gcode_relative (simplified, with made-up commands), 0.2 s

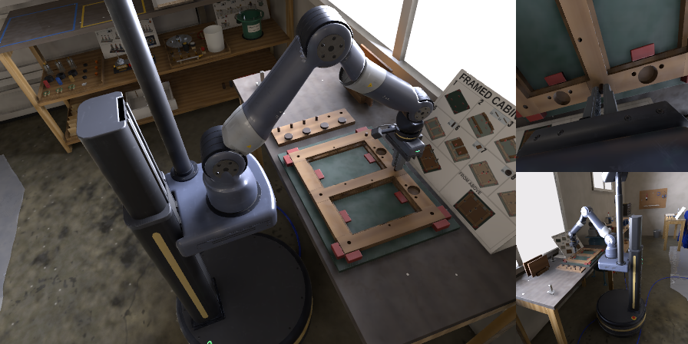R 559 -75 56, 0 0 -100, 1 100 0, 8. Base. Camera 5 -637 846, 14 66 -74, 94 -32 -10

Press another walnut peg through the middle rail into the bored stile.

G91 G1 X-0.1 Y-0.9 Z-1.6 A0.0 B0.0 C0.0 S0.4
